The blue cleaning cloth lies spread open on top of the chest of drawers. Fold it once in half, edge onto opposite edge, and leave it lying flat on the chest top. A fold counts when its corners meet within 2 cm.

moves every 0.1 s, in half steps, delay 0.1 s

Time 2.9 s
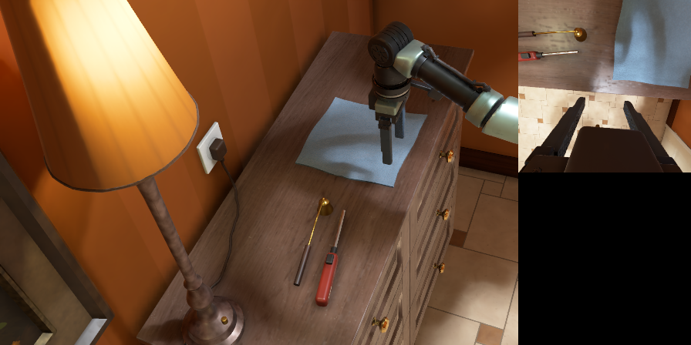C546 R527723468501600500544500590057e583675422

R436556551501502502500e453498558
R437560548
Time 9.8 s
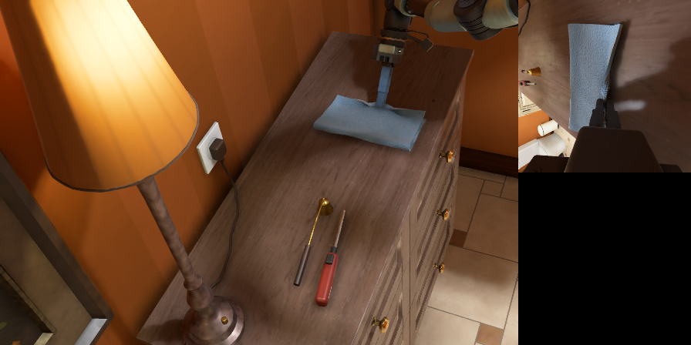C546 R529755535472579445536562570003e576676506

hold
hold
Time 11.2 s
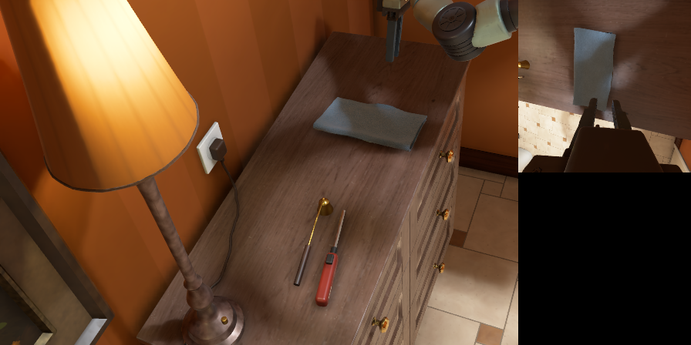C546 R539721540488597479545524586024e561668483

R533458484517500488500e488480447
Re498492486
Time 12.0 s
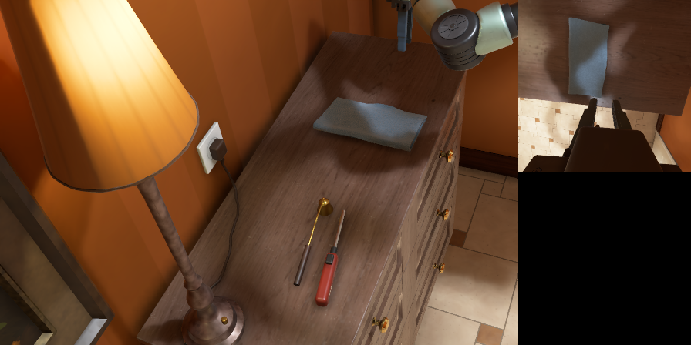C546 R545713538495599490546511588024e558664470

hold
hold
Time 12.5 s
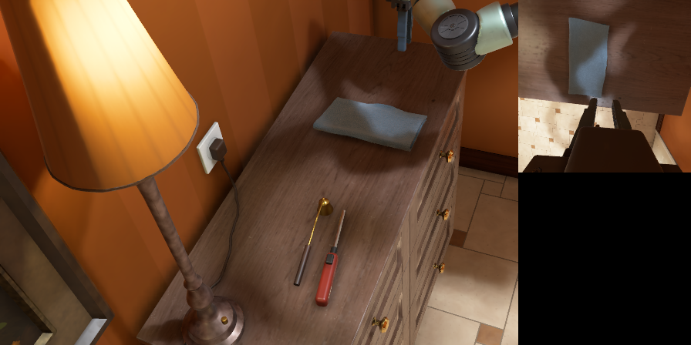C546 R544713538495599490546511588024e558664470

done
